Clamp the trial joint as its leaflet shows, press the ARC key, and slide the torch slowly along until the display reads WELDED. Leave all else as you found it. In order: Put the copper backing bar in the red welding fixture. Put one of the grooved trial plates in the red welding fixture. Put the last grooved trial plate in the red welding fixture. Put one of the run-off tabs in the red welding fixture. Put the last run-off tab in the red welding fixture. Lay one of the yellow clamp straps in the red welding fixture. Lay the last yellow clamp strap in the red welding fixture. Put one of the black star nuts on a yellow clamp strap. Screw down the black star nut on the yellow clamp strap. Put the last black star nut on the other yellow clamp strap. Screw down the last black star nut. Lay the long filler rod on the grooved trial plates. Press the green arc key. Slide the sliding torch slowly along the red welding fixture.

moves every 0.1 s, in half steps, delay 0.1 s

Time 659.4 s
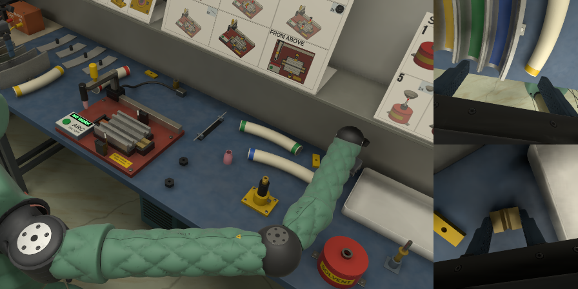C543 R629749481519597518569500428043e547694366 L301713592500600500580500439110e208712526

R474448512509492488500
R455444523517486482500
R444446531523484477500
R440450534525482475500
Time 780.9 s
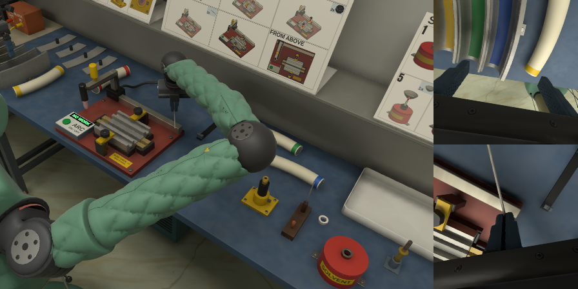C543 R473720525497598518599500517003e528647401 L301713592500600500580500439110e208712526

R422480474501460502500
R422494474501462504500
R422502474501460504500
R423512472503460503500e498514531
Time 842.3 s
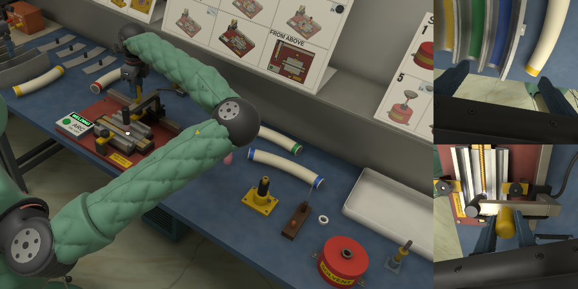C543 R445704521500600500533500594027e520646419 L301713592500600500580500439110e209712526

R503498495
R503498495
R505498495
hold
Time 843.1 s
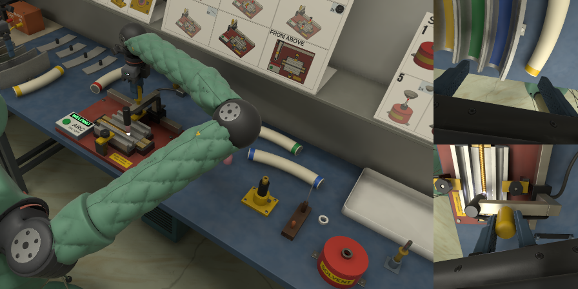C543 R445704520500600500533500594027e521646418 L301713592500600500580500439110e209712526

R503498495
R505498495
hold
R505498495
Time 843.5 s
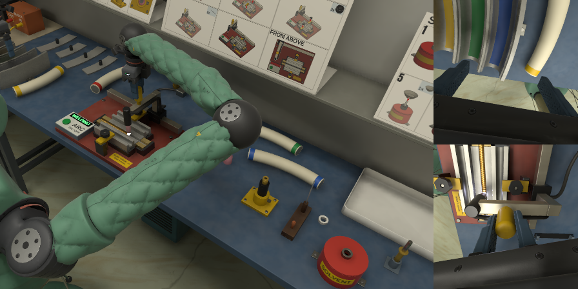C543 R446704520500600500533500594027e521646418 L301713592500600500579500439110e209712526

hold
R503498495
R503498495
R505498495
hold
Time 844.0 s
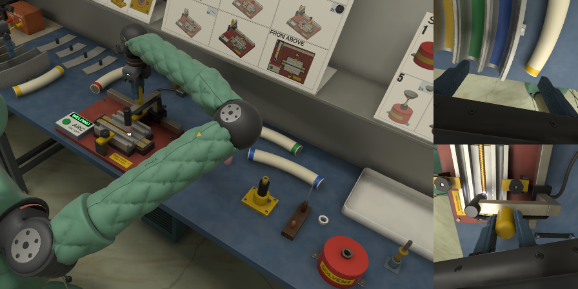C543 R446704520500600500533500594027e521646417 L301713592500600500579500439110e209712526

R505498495
hold
R505498495
hold
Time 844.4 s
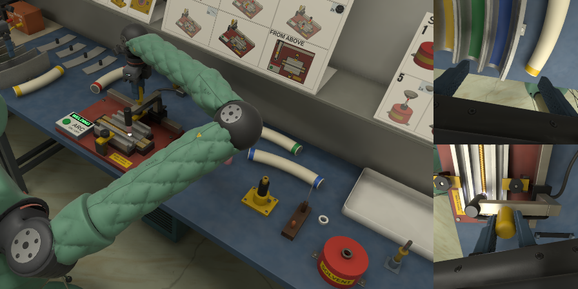C543 R446704519500600500533500594027e522646417 L301713592500600500580500439110e209712526

R505498495
hold
R505498495
hold
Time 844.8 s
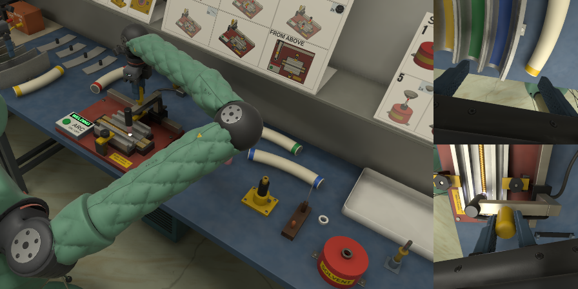C543 R447704519500600500533500594027e522646417 L301713592500600500580500439110e209712526

R505498495
R505498495
R505498495
R505498495
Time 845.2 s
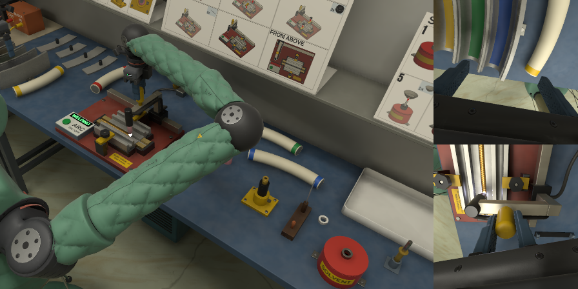C543 R447704519500600500533500594027e522646416 L301713592500600500579500439110e209712526

hold
R505498495
hold
R505498495
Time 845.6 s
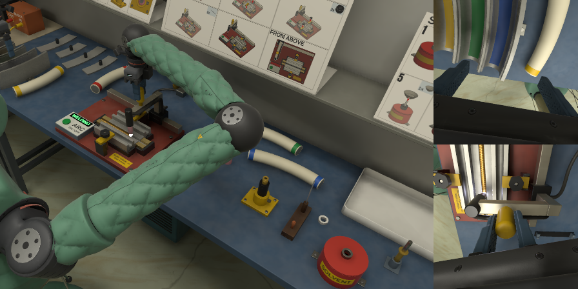C543 R448704519500600500533500594027e522647416 L301713592500600500579500439110e209712526

R505498495
hold
R505498495
hold
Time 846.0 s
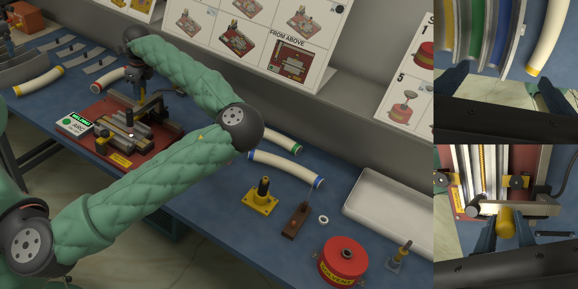C543 R448704518500600500533500594027e523647415 L301713592500600500579500439110e209712526

R505498495
hold
R505498495
hold
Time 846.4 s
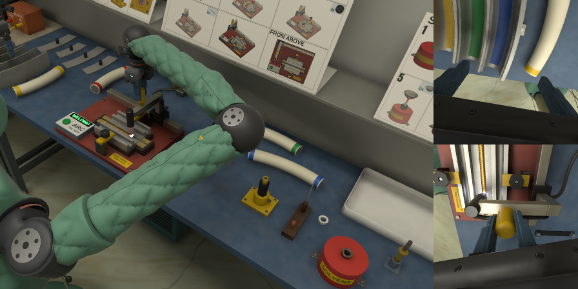C543 R448704518500600500533500594027e523647415 L301713592500600500580500439110e209712526

R505498495
hold
R505498495
hold
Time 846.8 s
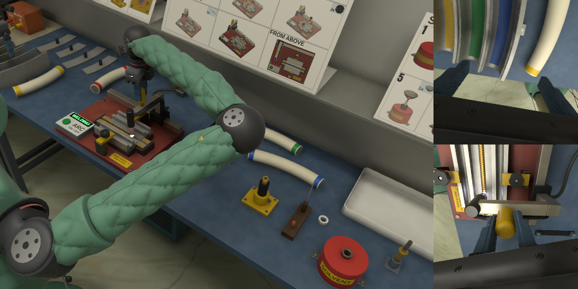C543 R449703518500600500533500594027e523647415 L301713592500600500580500439110e209712526

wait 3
R503498495
hold
R505498495
hold
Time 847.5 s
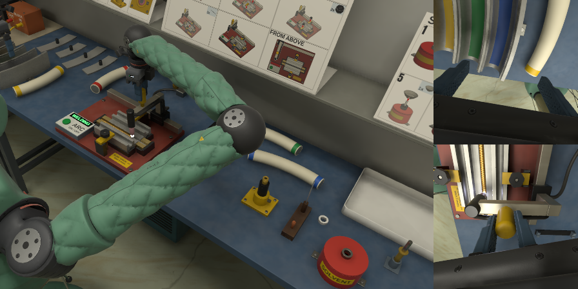C543 R449703518500600500533500594027e523647414 L301713592500600500580500439110e208712526

R505498495
hold
R505498495
hold
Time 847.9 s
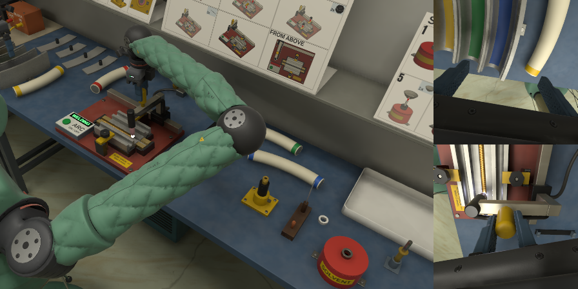C543 R450703517500600500533500594027e524647414 L301713592500600500580500439110e208712526

R505498495
hold
R505498495
R505498495
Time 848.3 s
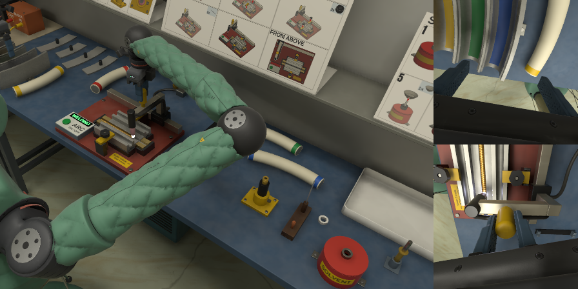C543 R450703517500600500533500594027e524647414 L301713592500600500580500439110e209712526

R505498495
R505498495
R505498495
R505498495
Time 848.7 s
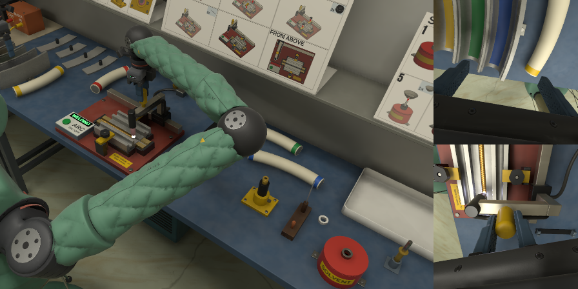C543 R450703517500600500533500594027e524648413 L301713592500600500579500439110e209712526

R505498495
R505498495
R505498495
R505498495
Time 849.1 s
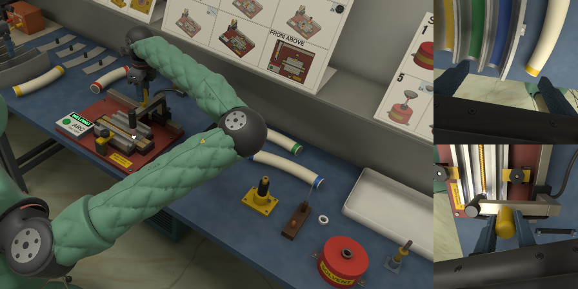C543 R451703517500600500533500594027e524648413 L301713592500600500580500439110e209712526

R505498495
R505498495
R505498495
R505498495
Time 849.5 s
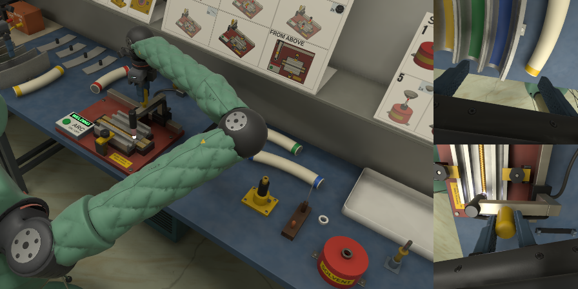C543 R451703516500600500533500594027e524648412 L301713592500600500580500439110e208712526

R506498493
Re497496505
hold
R503498495
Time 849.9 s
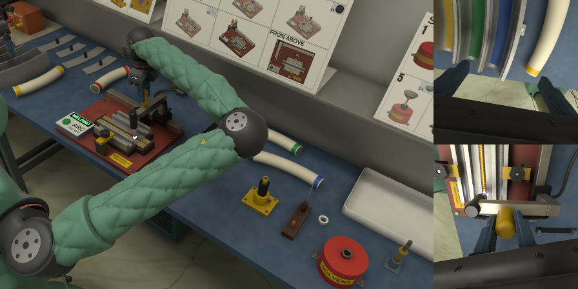C543 R452703516500600500533500594028e524647412 L301713592500600500579500439110e208712526

R505498495
hold
R505498495
hold
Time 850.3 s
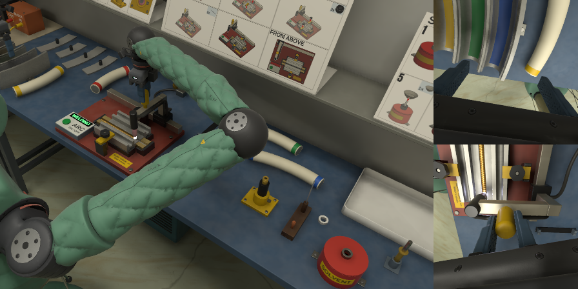C543 R452703516500600500533500594027e524647411 L301713592500600500579500439110e208712526

R503498495
R503498495
R505498495
hold
R505498495
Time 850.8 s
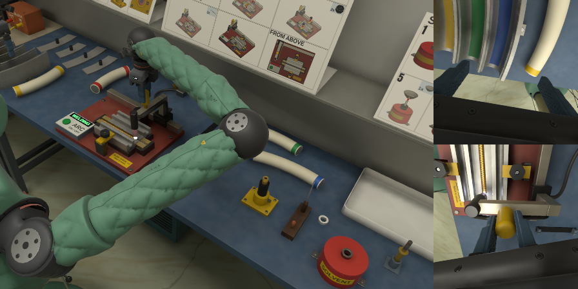C543 R452703515500600500533500594027e525647411 L301713592500600500579500439110e208712526

hold
R505498495
hold
R505498495
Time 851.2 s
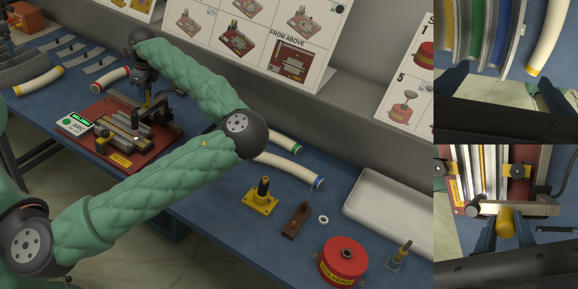C543 R453703515500600500533500594027e525647410 L301713592500600500580500439110e208712526

hold
R505498495
hold
R505498495
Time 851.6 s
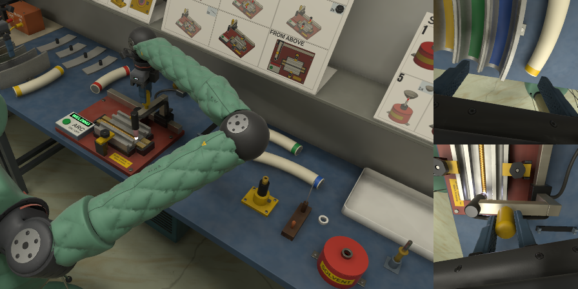C543 R453703515500600500533500594027e525648410 L301713592500600500580500439110e208712526

hold
R505498495
hold
R505498495
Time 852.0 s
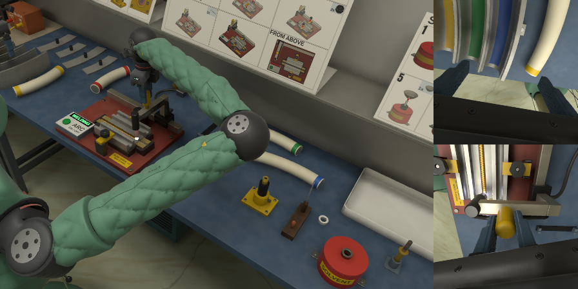C543 R454703515500600500533500594027e525648410 L301713592500600500579500439110e208712526

R505498495
R505498495
R505498495
R505498495
